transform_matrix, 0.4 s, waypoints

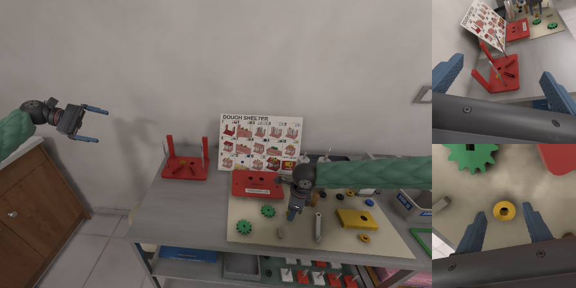R 527 -409 899, 0 0 -100, 81 -59 0, 52. L 852 300 1200, -11 -94 -31, -79 28 -55, 110. Base. Camera 149 -18 1566, 79 -16 -59, -20 -98 0
right matrix: 0.591 0.807 -0.002 0.527 0.807 -0.591 0.003 -0.409 0.001 -0.004 -1.000 0.899; gripper: 0.052
left matrix: -0.602 -0.790 -0.113 0.852 -0.185 0.276 -0.943 0.300 0.777 -0.547 -0.312 1.200; gripper: 0.110
base: 0.000 0.000 0.000

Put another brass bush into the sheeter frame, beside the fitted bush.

right matrix: 0.592 0.806 0.003 0.528 0.806 -0.592 -0.005 -0.409 -0.003 0.006 -1.000 0.891; gripper: 0.012
